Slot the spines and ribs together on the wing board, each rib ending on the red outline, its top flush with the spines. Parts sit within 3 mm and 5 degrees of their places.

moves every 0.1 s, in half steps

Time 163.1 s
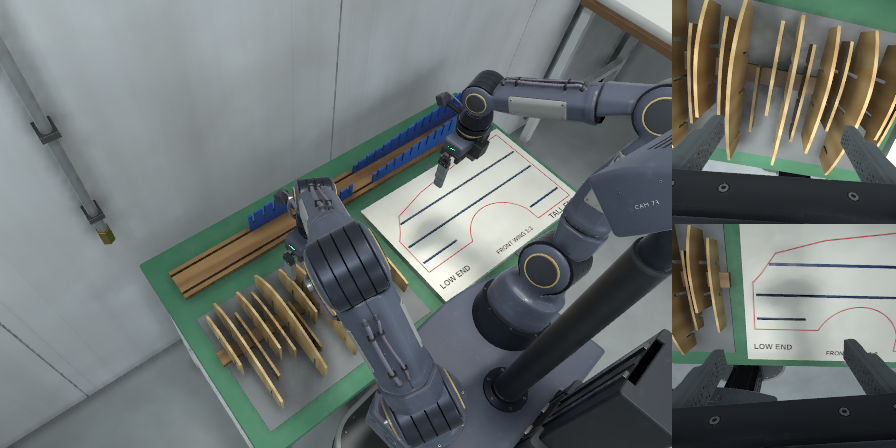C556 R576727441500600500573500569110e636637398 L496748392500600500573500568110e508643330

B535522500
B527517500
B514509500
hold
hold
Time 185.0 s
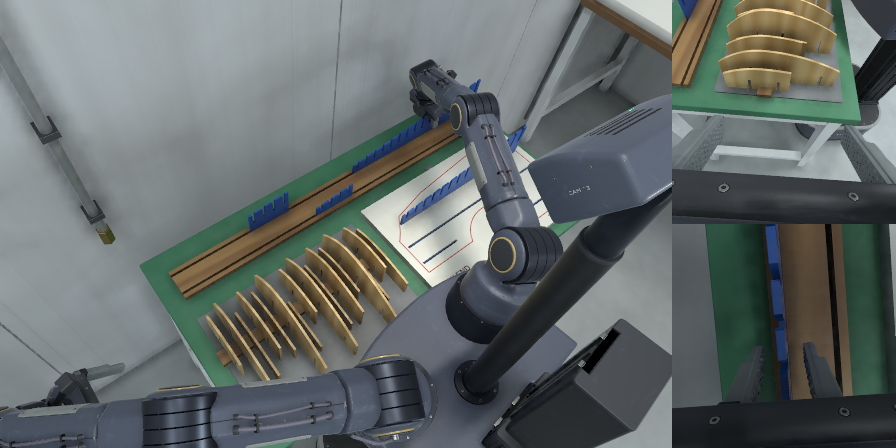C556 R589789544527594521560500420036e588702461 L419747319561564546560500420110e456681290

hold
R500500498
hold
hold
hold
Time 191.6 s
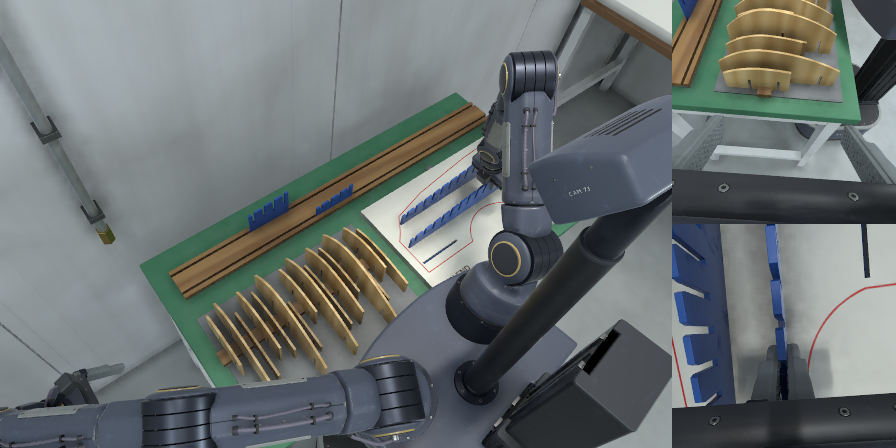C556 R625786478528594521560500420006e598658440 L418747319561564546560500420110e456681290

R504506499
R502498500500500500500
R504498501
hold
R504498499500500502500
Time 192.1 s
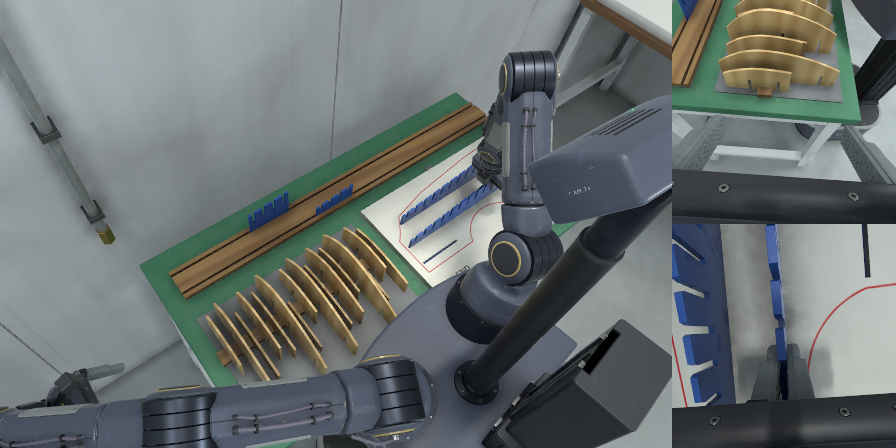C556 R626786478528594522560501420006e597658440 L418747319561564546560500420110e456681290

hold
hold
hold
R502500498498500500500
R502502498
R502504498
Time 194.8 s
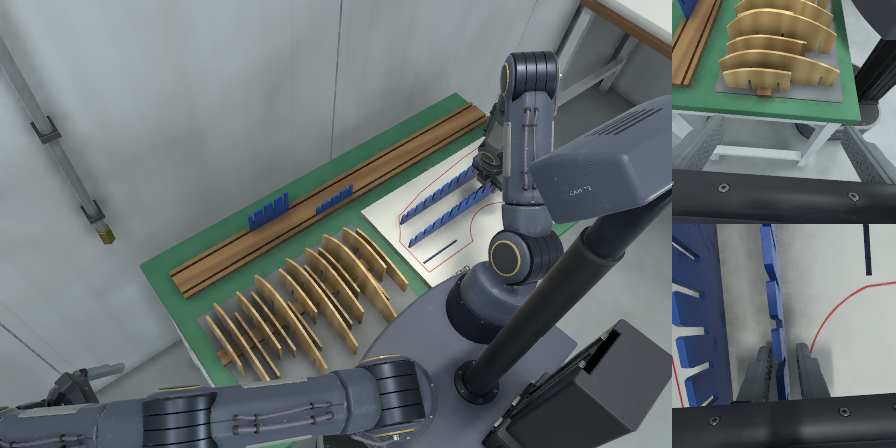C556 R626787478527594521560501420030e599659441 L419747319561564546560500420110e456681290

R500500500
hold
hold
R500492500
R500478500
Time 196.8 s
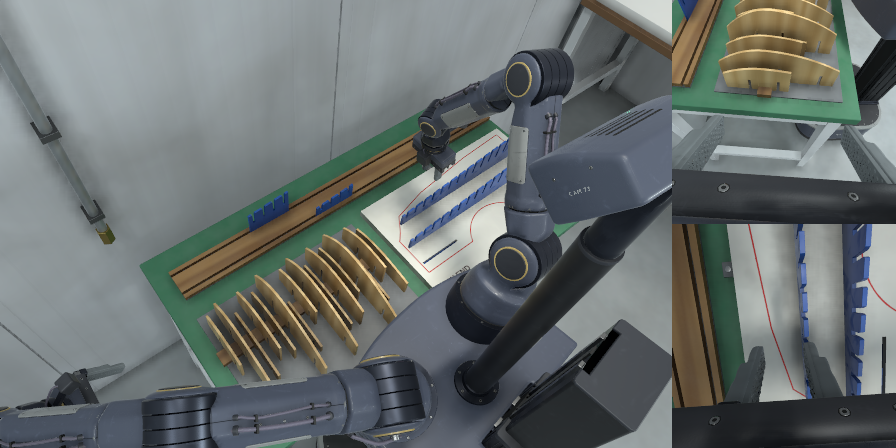C556 R576769474516598512560500420036e594648429 L419747319561564546560500420110e456681290

R406504491494500509500
R406504491494500507500
R406506491494500507500
R404508490494500509500
R402506492494500509500
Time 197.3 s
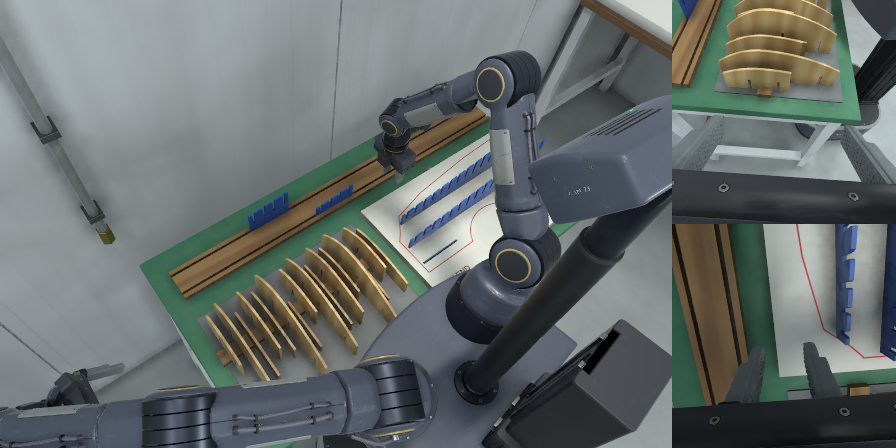C556 R549770471509599506560500420036e583653433 L418747319561564546560500420110e456681290

R404504492494500507500
R404504492496498507500
R406508491496498509500
R408512489494500509500e458538514
R426526491494500507500e460542516
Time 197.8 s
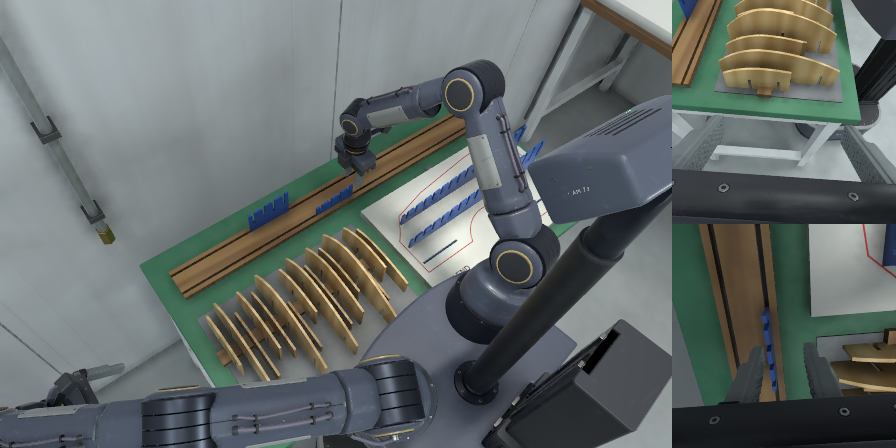C556 R523772469503600501560499420036e570662435 L418747319561564546560500420110e456681290

R448546493e462544517
R470562496499500504500
R490568498
R503566496
R504560499
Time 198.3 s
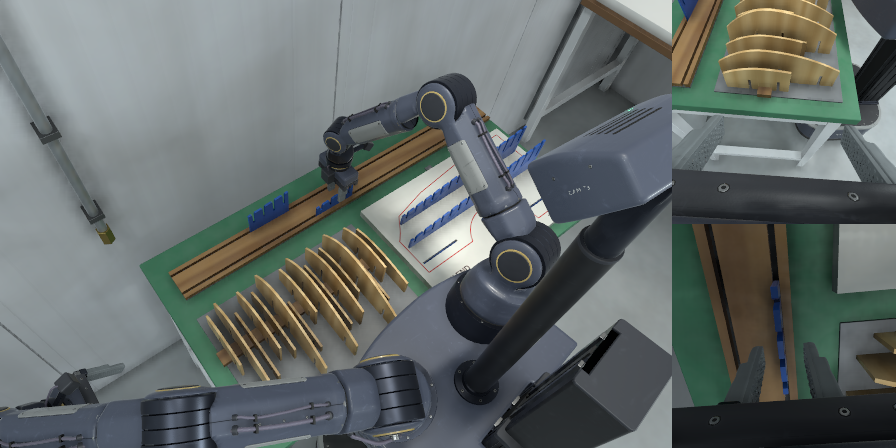C556 R515789468500600500560500420036e562674440 L418747319561564546560500420110e456681290

R502546502
R500534502
R502520500
R502508500
hold
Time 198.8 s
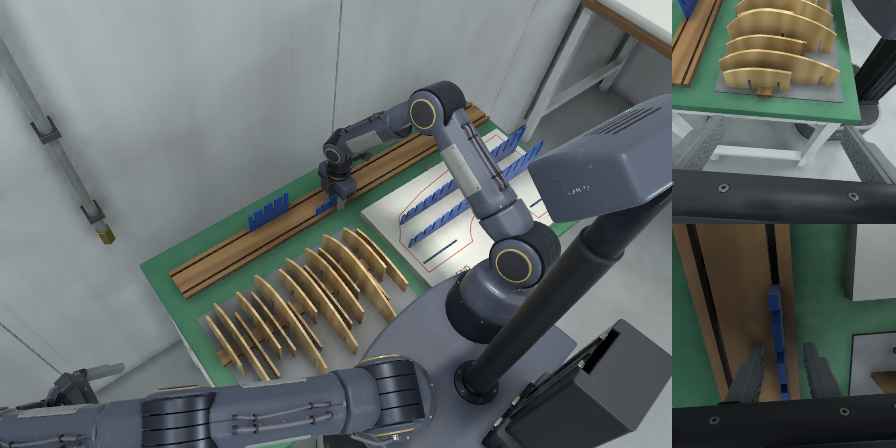C556 R514797468500600500560500420036e559679441 L418747319561564546560500420110e456681290

hold
hold
R502498502500500500492
R499498504500500500464
hold
hold
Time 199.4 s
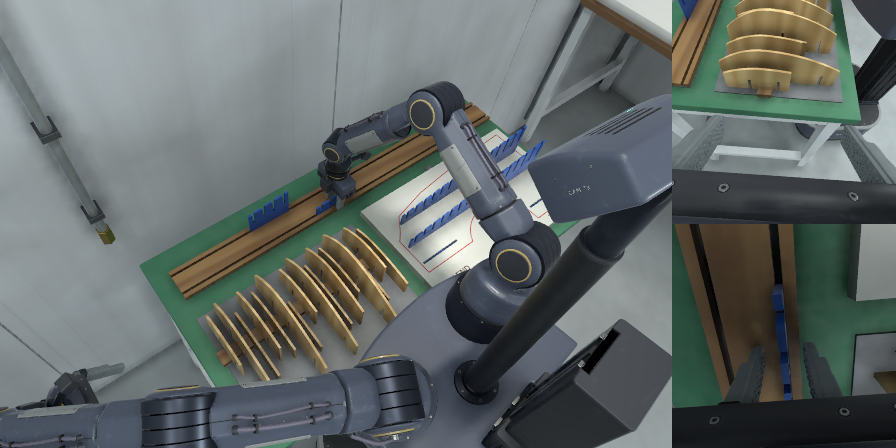C556 R514797469500600500560500420029e559680441 L418747319561564546560500420110e456681290

hold
hold
hold
hold
hold
R502488500
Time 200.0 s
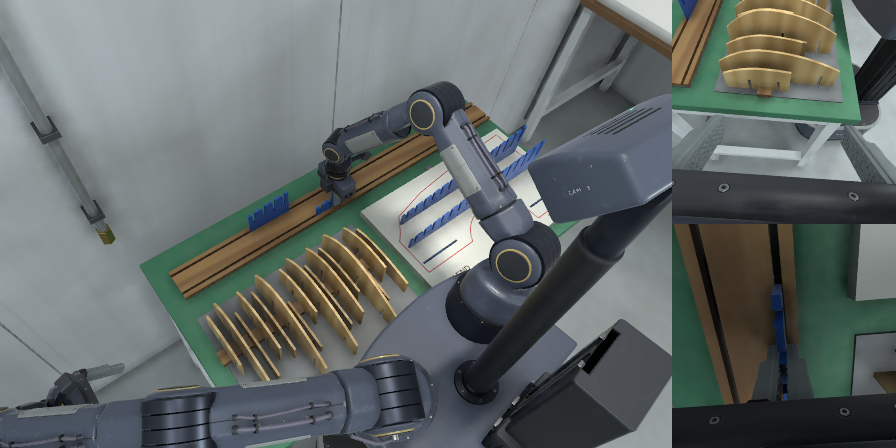C556 R514797468500600500560500420005e559680441 L418747319561564546560500420110e456681290

R502474500
R504460501
R504448501
R504434501
R502426500
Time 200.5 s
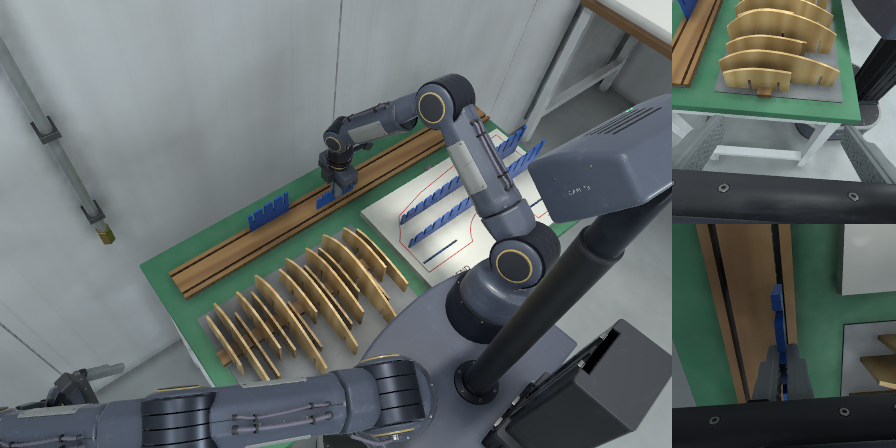C556 R514785469500600500560500420005e562672439 L418747319561564546560500420110e456681290

R509428496
R520434492e533462488
R531446486
R543460480
R557476473
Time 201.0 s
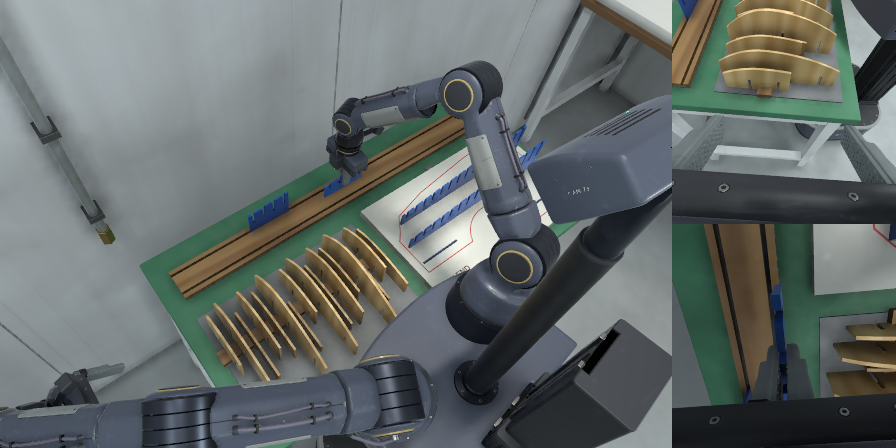C556 R520770466500600500560500420005e572660434 L418747319561564546560500420110e456681290

R570486467
R577496463
R576500458
R578500457
R576498457
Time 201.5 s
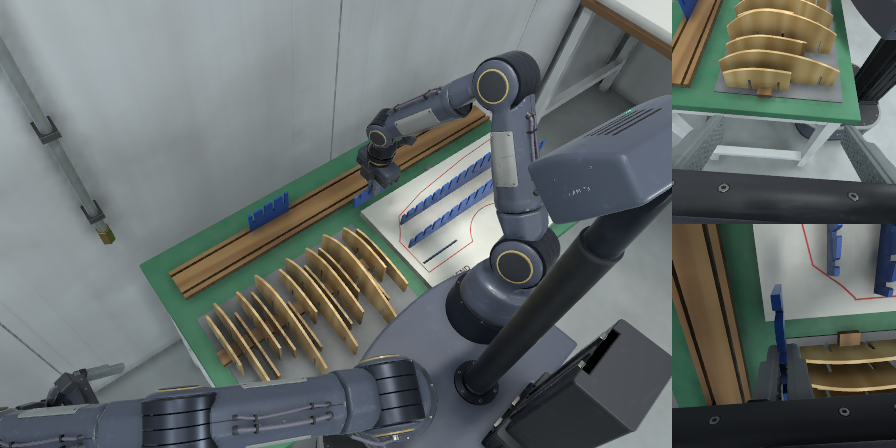C556 R540768455500600500560500420005e584650429 L418747319561564546560500420110e456681290

R576500458
R578502461
R579502461
R579500461
R580500459
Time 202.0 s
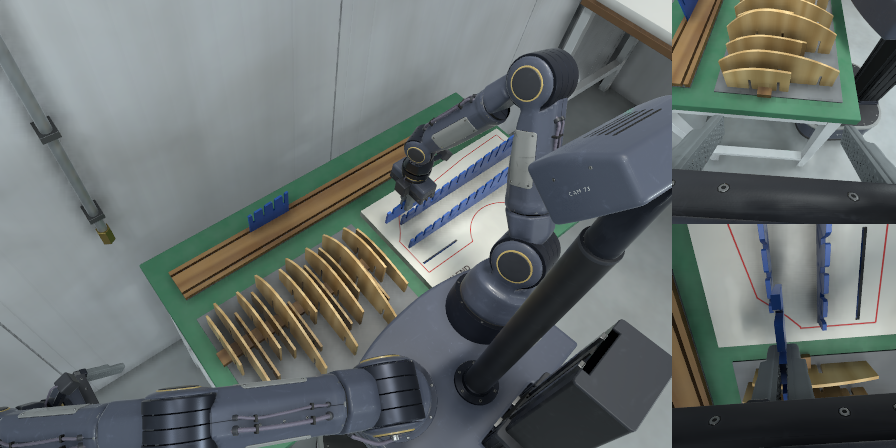C556 R560768444500600500560500420005e596643422 L418747319561564546560500420110e456681290

R578500461
R579500461
R579502461
R569510463
R558522467e516500501
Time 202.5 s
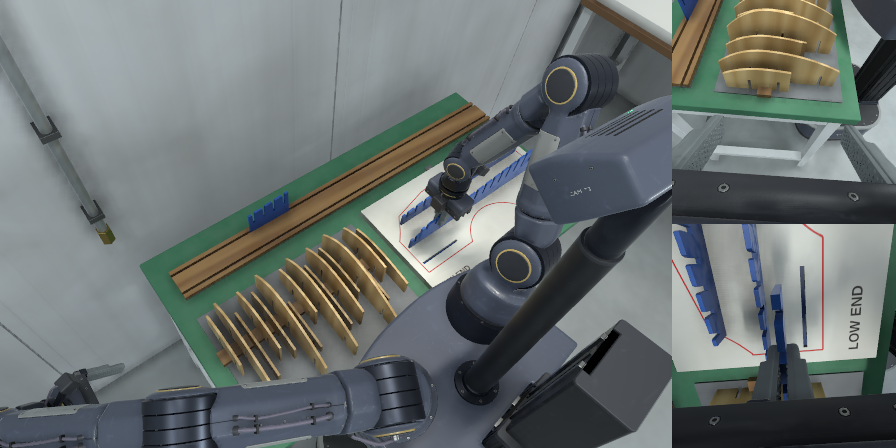C556 R580770434500600500560500420005e607639415 L419747319561564546560500420110e456681290

R542540476
R524554484
R509560494
R504558501502500500500
R503552505
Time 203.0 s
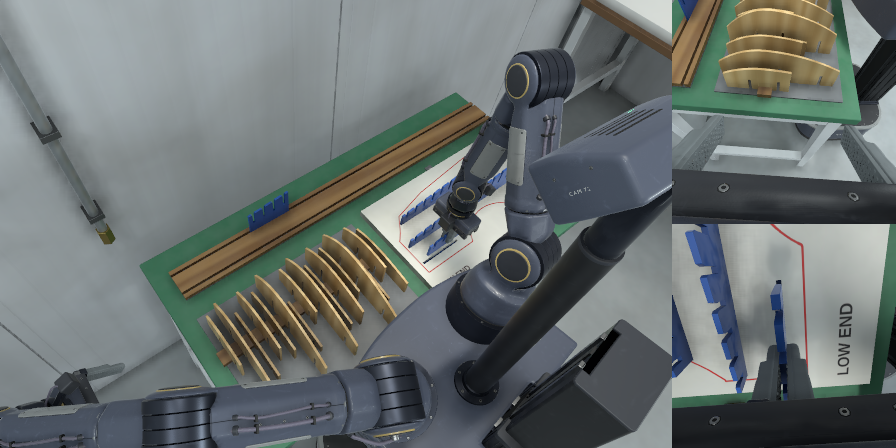C556 R586784430500600500560500420005e592647427 L418747319561564546560500420110e456681291

R504544503
R504532501
R504520503
R504512503
R502504500
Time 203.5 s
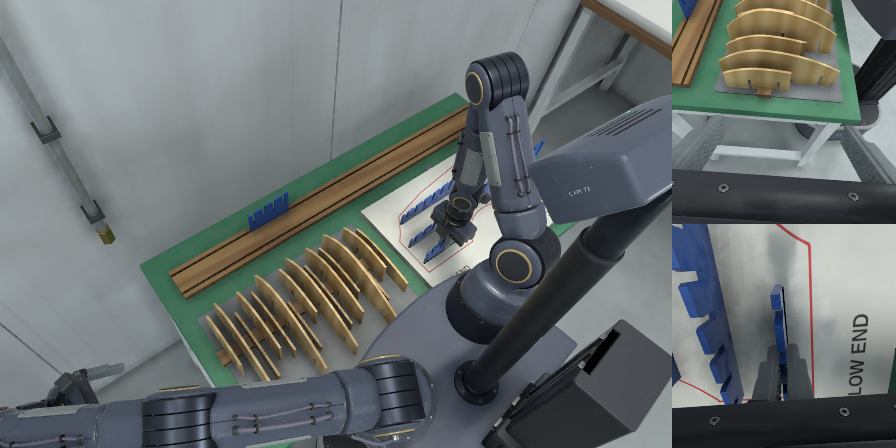C556 R586792431500600501560500420005e580655433 L418747319561564546560500420110e456681290

hold
hold
hold
R500500498
R497500495
R499500496
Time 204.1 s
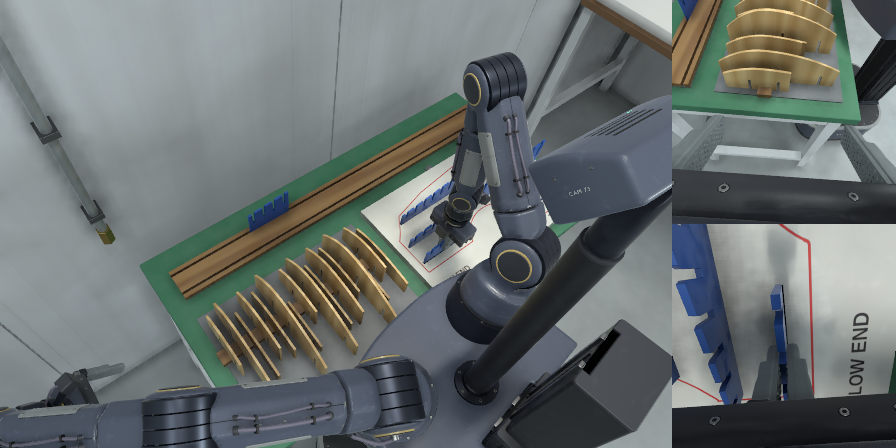C556 R586792430500600501560500420005e579655433 L418747319561564546560500420110e456681290

hold
R502500498
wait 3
R502500500
R502502500
R502504500
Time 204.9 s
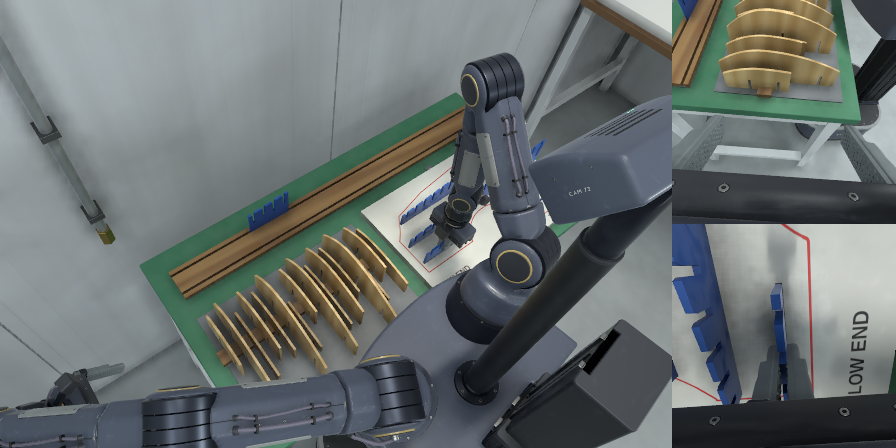C556 R586792430500600501560500420005e578656433 L418747319561564546560500420110e456681290

R502504500
R502504498
hold
R500504498
R500506500
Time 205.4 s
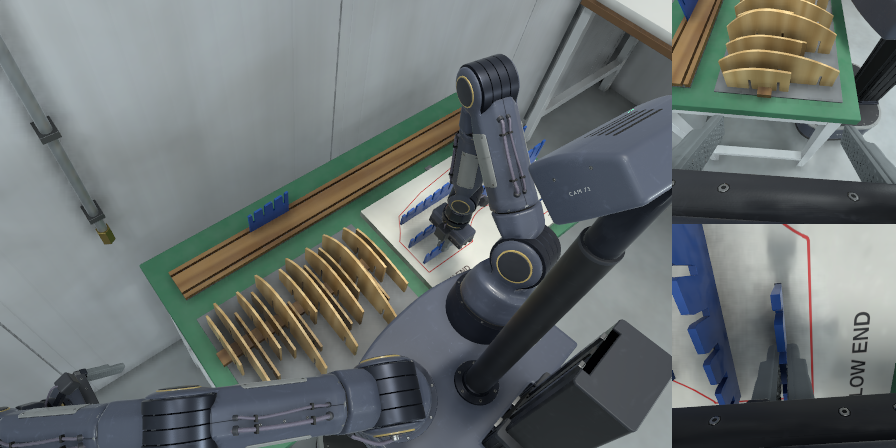C556 R586793430500600500560500420005e577657434 L419747319561564546560500420110e456681290

R500506500
R500498500
hold
R502496498
R502500498
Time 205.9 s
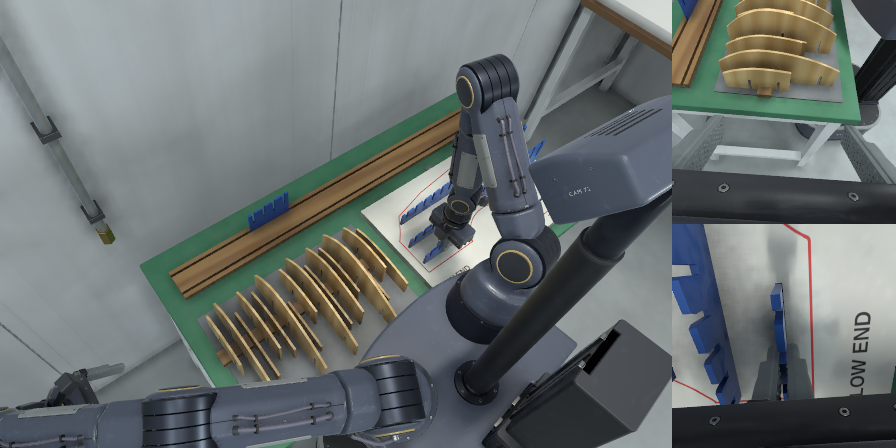C556 R586793430500600501560501420005e576657433 L418747319561564546560500420110e456681290

hold
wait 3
R502500500
R504500501
hold
R502502500
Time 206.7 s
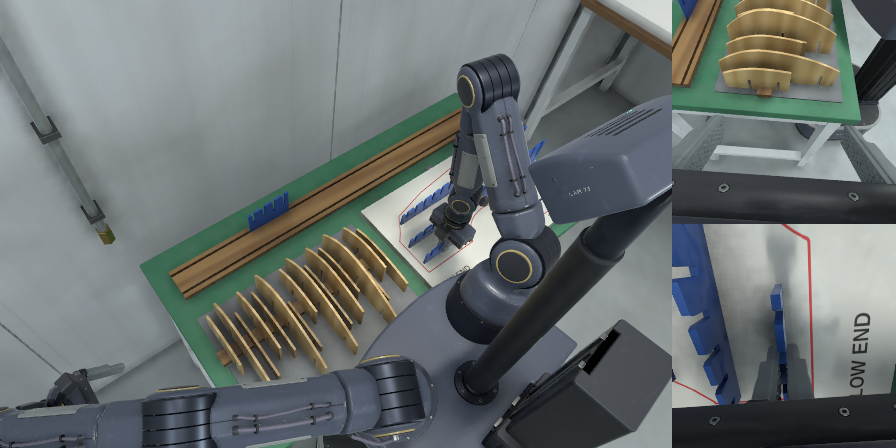C556 R586793430500600501560500420005e577657434 L418747319561564546560500420110e456681290

R502504500
hold
R502502500
R502502500
R502504500
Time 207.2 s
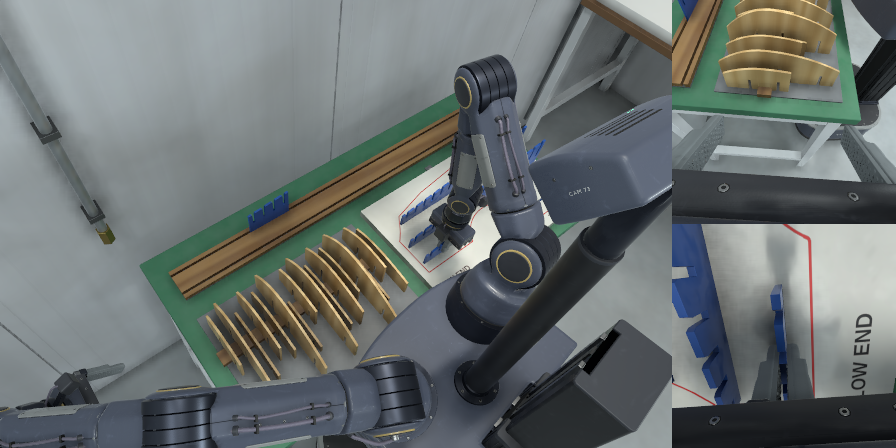C556 R586794430500600501560500420005e576658434 L418747319561564546560500420110e456681290

hold
R504502501
R504502501
R504504501
R504504501
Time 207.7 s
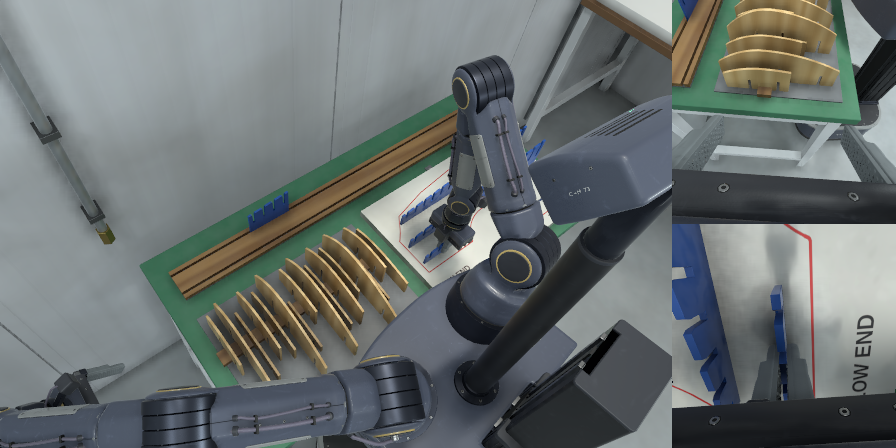C556 R586795430500600500560501420005e575659435 L418747319561564546560500420110e456681290

hold
R504502499
R504504499
hold
R504504499
R504506499
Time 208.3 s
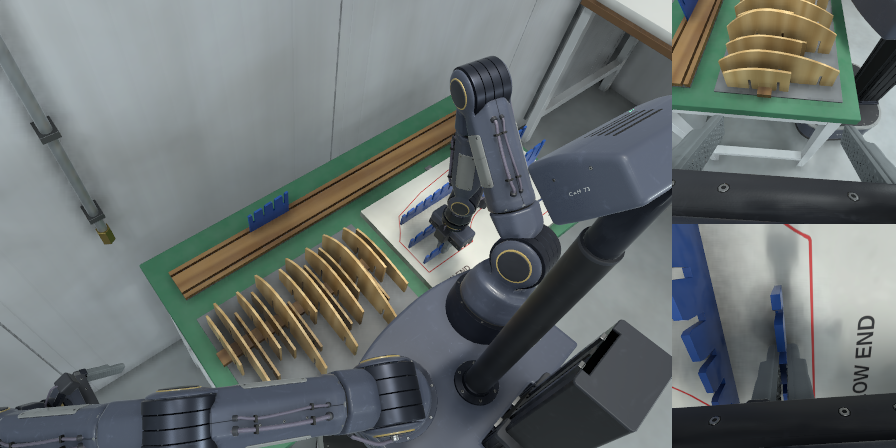C556 R586795430499600501560501420005e575660435 L418747319561564546560500420110e456681290

R502500500500500500500
hold
hold
R504500499
hold
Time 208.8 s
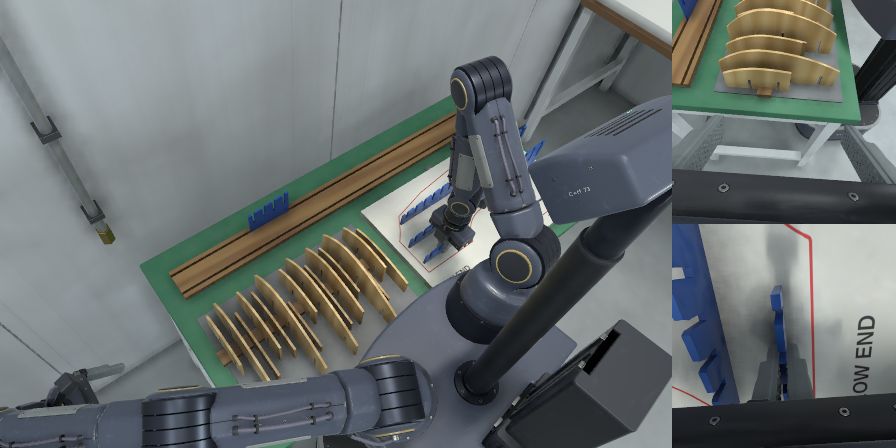C556 R586795430499600501560501420005e575660435 L418747319561564546560500420110e456681290

hold
R504500499498500500531
hold
hold
hold
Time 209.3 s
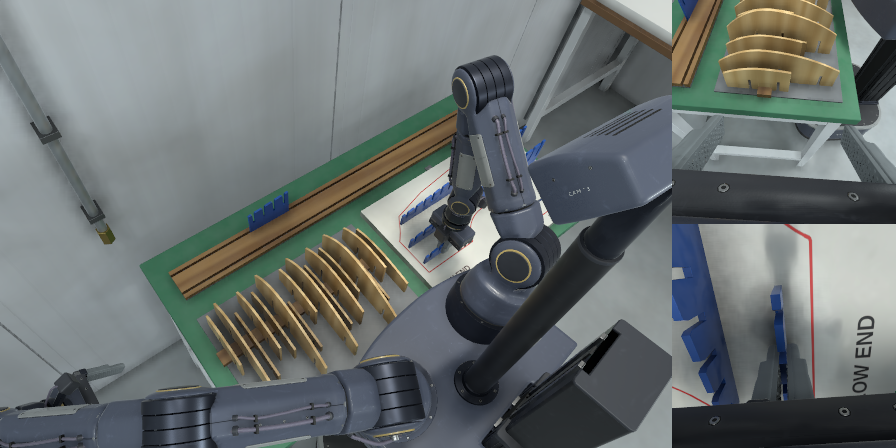C556 R586795430500600500560500420012e575659436 L418747319561564546560500420110e456681290

hold
hold
hold
hold
R502496500
R502482500
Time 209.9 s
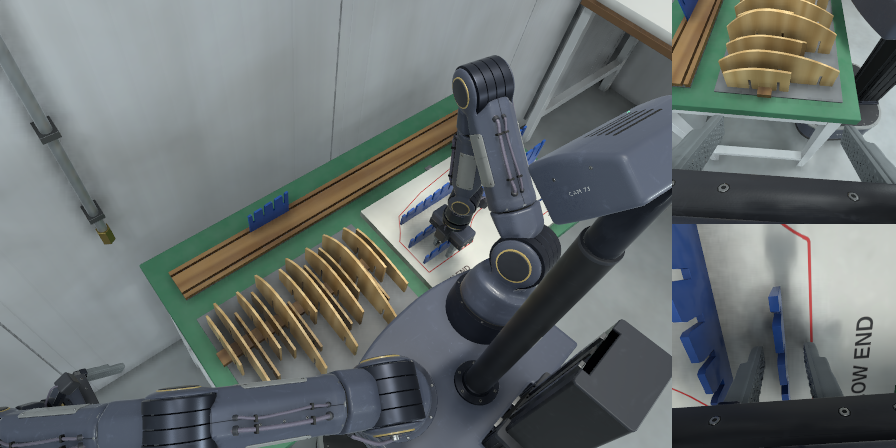C556 R586795430500600500560500420036e576659436 L418747319561564546560500420110e456681290

R502466500
R500448500
R500434500
R500416500
R498410502
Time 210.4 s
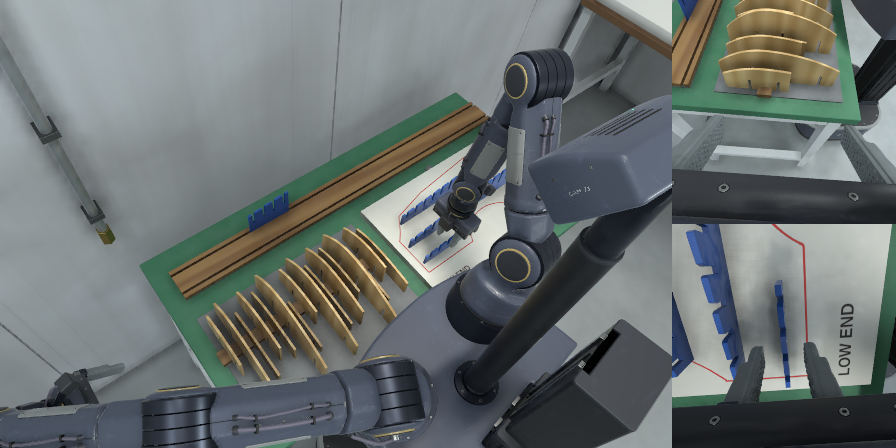C556 R586780430499600500560500420036e598644423 L418747319561564546560500420110e456681290

R487416503
R470430506500500500506
R446450513
R427472518500502500505
R412488521
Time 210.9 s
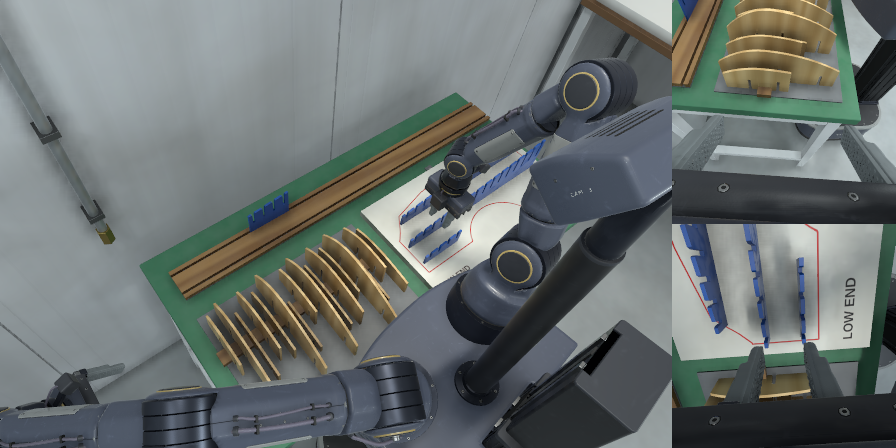C556 R575763433500600501560501420040e610638411 L418747319561564546560500420110e456681291

R406496521498500500504
R400498518
R394496519500500500505
R400500518
R404502519
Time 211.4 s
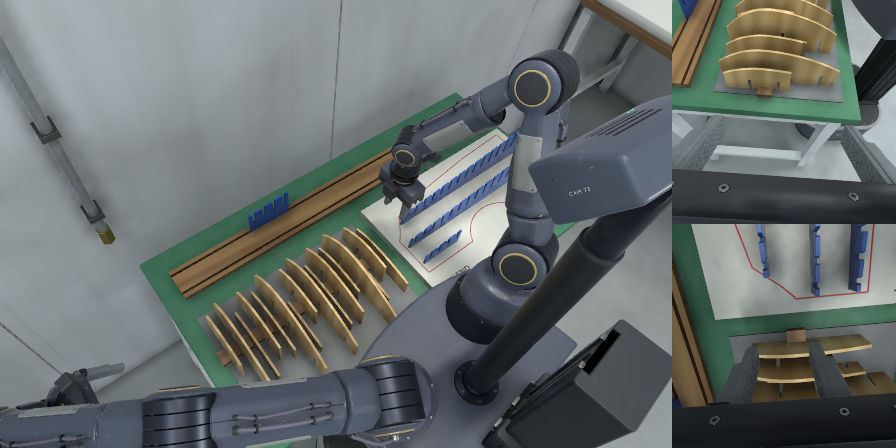C556 R547762438501600500560499420046e591642419 L418747319561564546560500420110e456681290

R404498519
R400494518500500502505
R402494521
R403496523e441536518
R405498525
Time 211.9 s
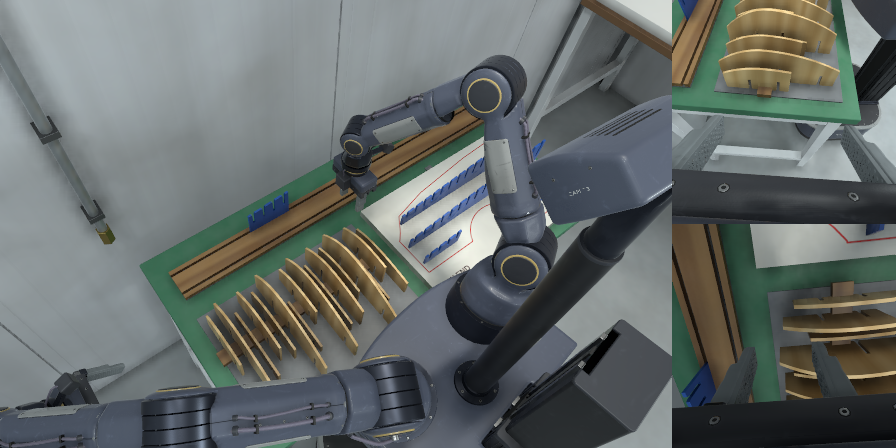C556 R520762444501600499560499420051e574650423 L418747319561564546560500420110e456681290

R405500525502500502505
R406498519
R406496519500498500500
R406496521
R407500524500500502504
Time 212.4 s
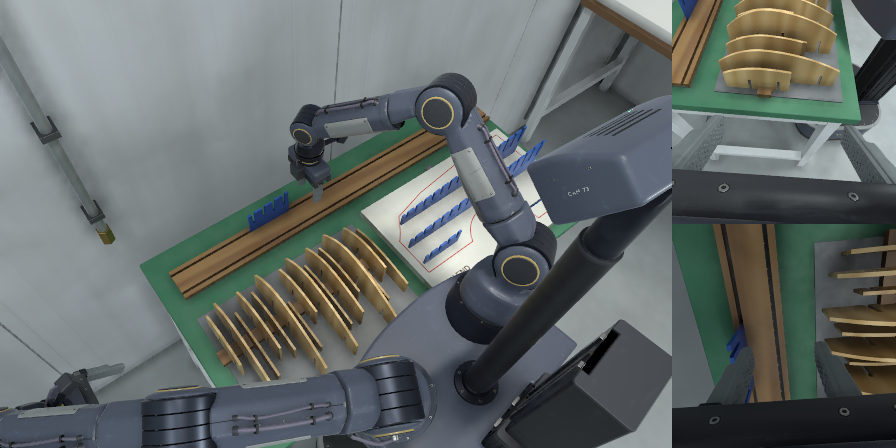C556 R493761450501600499560499420056e556663425 L418747319561564546560500420110e456681290

R414508519
R422514512
R440516506
R453518500
R469516500
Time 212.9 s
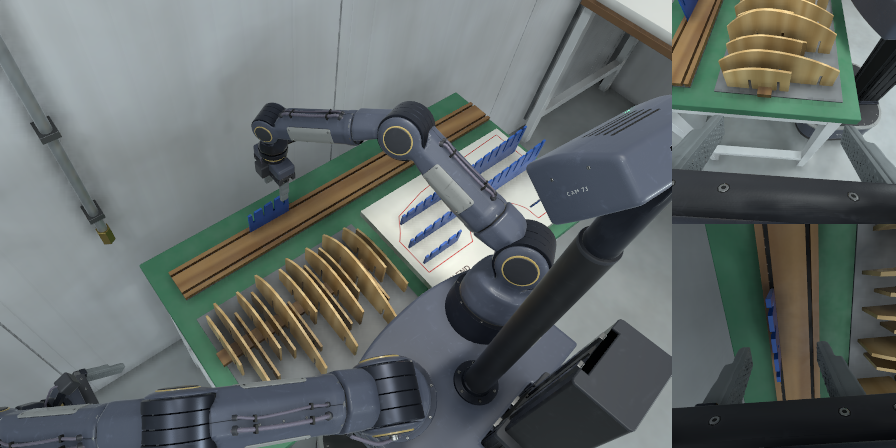C556 R474765453501600499560499420060e542680425 L418747319561564546560500420110e456681290

R480514498
R492506498
hold
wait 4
R504498501
hold
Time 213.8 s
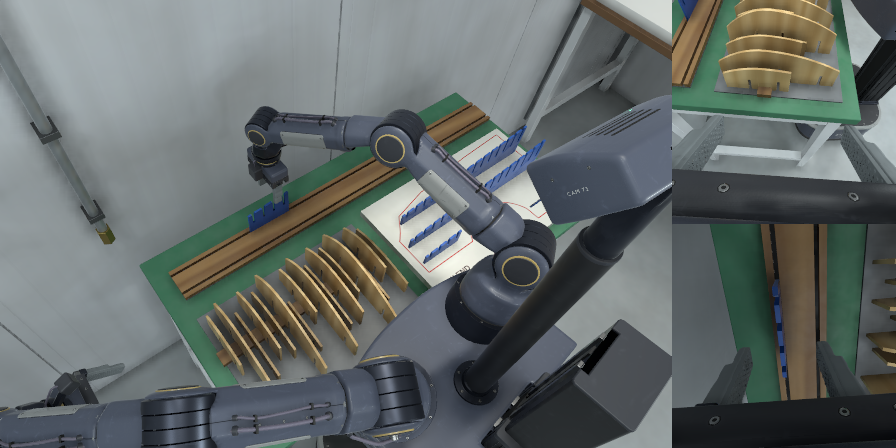C556 R471767453500600499560499420060e540684424 L418747319561564546560500420110e456681290

hold
R502510500500500500494
R498522502500500500483
R498536502
R498546500502500500475
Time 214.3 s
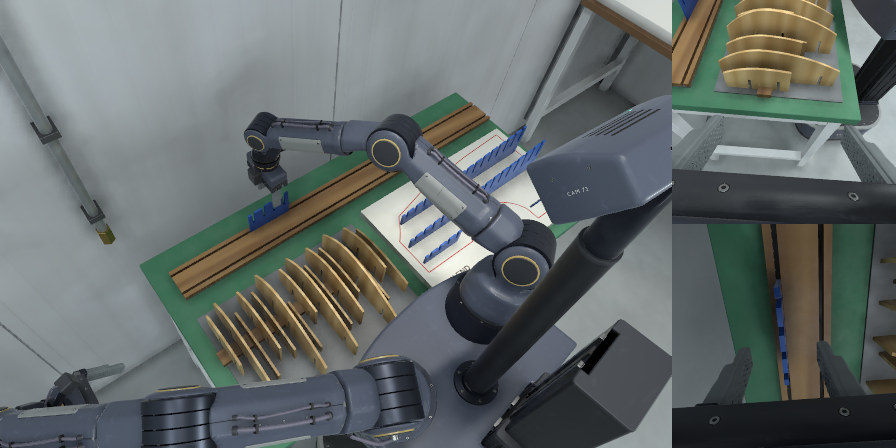C556 R470773453500600499560499420053e538687424 L418747319561564546560500420110e456681290

R498556500
R498560500502500500486
R500552500
R504540501
R504528501
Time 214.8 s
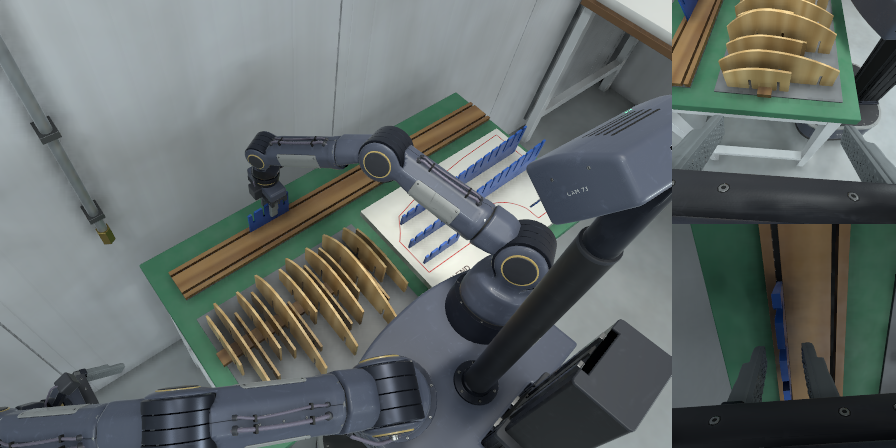C556 R469787454501600501560500420032e535696425 L418747319561564546560500420110e456681290

R504522499
hold
R504502499500500502503
hold
hold
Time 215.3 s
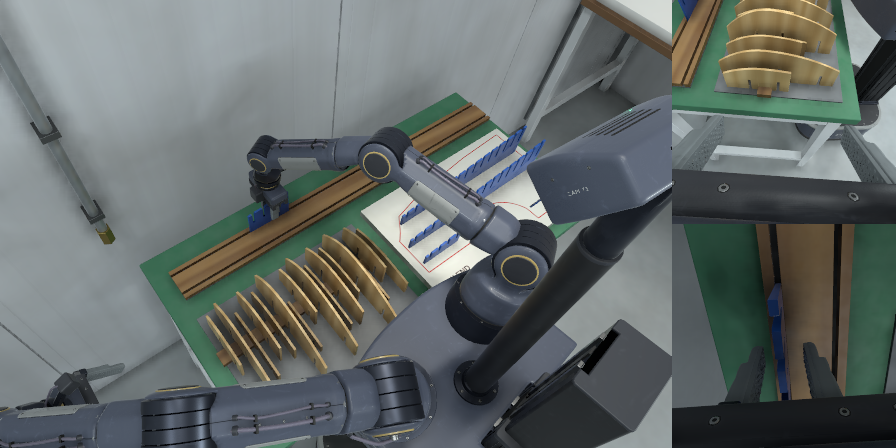C556 R470789453500600500560500420035e535697425 L418747319561564546560500420110e456681290

R502498500500500500495
hold
hold
R502498498500500500505
hold
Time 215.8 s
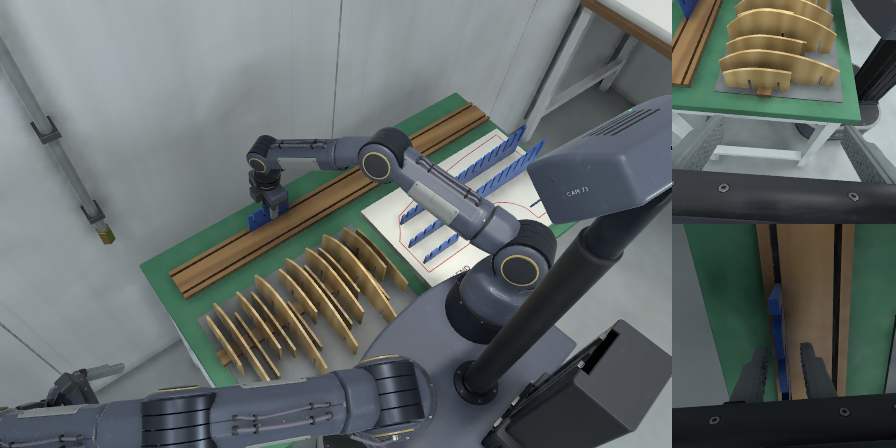C556 R470789453500600500560500420030e535697425 L418747319561564546560500420110e456681290

hold
hold
R502498500500500500494
hold
hold
R502498500
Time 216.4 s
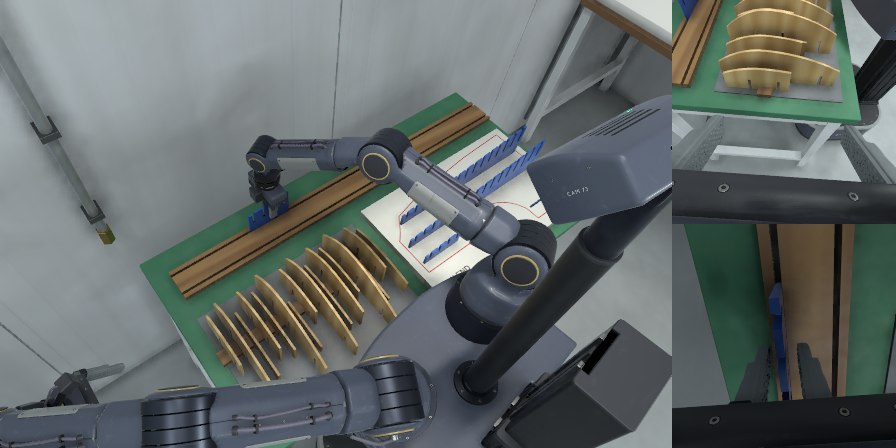C556 R469789453500600500560500420024e535697425 L418747319561564546560500420110e456681290

R502498500500500500476
hold
hold
hold
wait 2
R502488500
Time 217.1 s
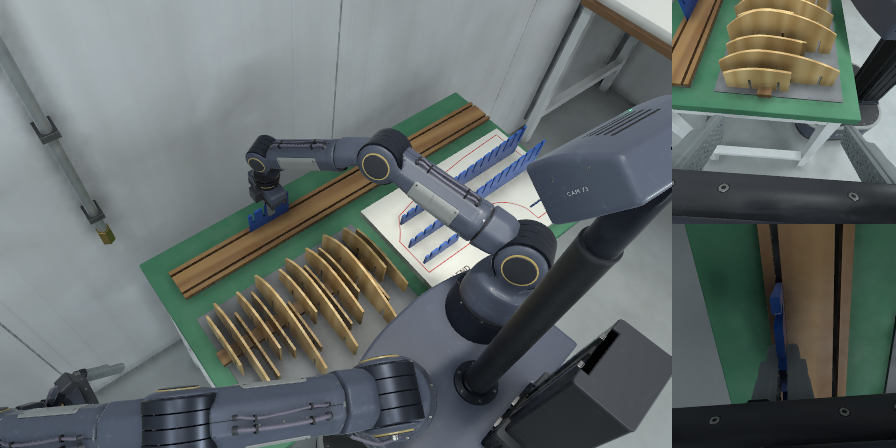C556 R469789453500600500560500420005e535698425 L418747319561564546560500420110e456681290

R502474500
R504456499
R506446499e513470505
R512438502
R521434506
